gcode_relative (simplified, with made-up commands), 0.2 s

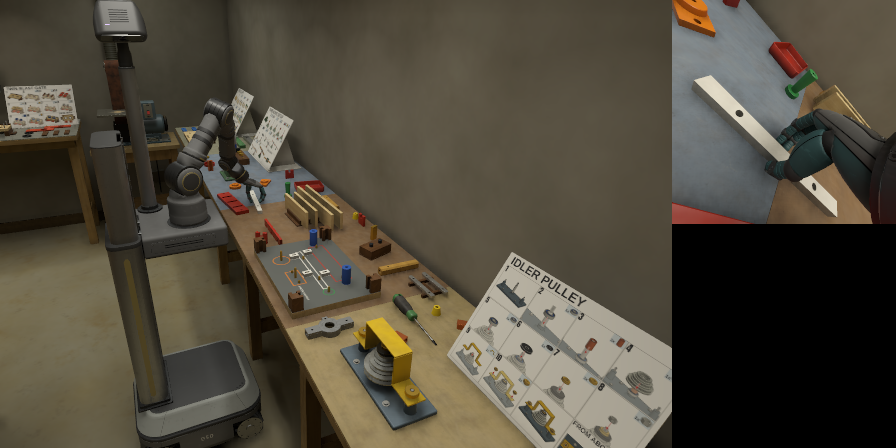R 375 268 15, 0 0 -100, 99 -12 0, 26, tips 13 20 105, 18 59 105, 4 58 105. Base. Camera -92 -1558 765, 39 82 -42, 91 -42 2

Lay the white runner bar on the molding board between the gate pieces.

G91 G1 X0.0 Y0.0 Z0.0 A0.0 B0.0 C0.0 S18.3
M100 (thumb) 0.0 2.0 0.0
M100 (index) 0.0 -2.4 0.0
M100 (middle) 0.0 -2.8 0.0
